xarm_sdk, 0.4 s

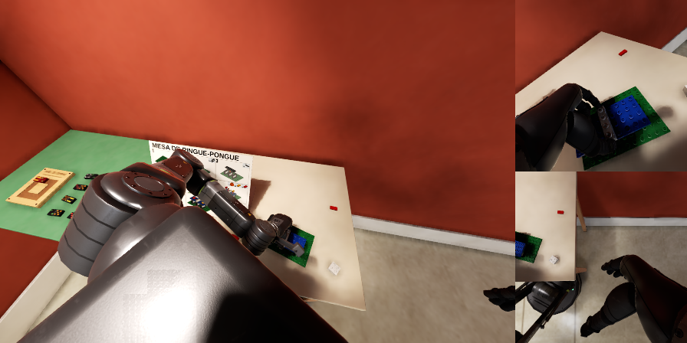R 331 -330 308, -57 29 -77, 82 8 -57, 96, tips 15 -12 123, 21 106 124, 4 106 125, -13 107 122, -28 104 102. L 270 98 72, 4 -24 -97, -98 -21 2, 40, tips 15 -7 124, 15 -80 125, 6 -45 63, -10 -43 56, -22 -42 51. Base. Head 40 52. Camera 47 47 722, 47 40 -79, 64 -77 0
right.set_servo_cartesian([331.5, -329.7, 308.4, -143.2, -16.4, 83.4])
right.set_gripper_position(850)
right.move_thumb(14.9, -12.0, 123.1)
right.move_index(21.1, 105.7, 124.2)
right.move_middle(4.0, 106.3, 125.3)
right.move_ring(-12.5, 106.7, 121.6)
right.move_little(-28.1, 104.4, 102.2)
left.set_servo_cartesian([270.5, 98.4, 71.7, 179.1, -14.1, -77.5])
left.set_gripper_position(356)
left.move_thumb(14.7, -7.3, 124.2)
left.move_index(15.2, -80.3, 125.3)
left.move_middle(6.4, -44.7, 62.7)
left.move_ring(-10.1, -43.3, 55.6)
left.move_little(-21.8, -41.8, 50.5)
base.move(0.0, 0.0, 0.0)
head.move(39.9, 52.0)

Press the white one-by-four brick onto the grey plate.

right.set_servo_cartesian([331.9, -329.7, 308.5, -143.2, -16.5, 83.4])
left.set_servo_cartesian([270.4, 97.5, 68.1, 179.1, -14.1, -77.5])
left.set_gripper_position(403)
left.move_thumb(14.7, -4.1, 124.1)
left.move_index(15.0, -84.3, 125.4)
left.move_middle(6.4, -44.8, 62.7)
left.move_ring(-10.2, -43.6, 55.4)
left.move_little(-21.0, -41.0, 51.1)
base.move(0.0, 0.1, 0.0)
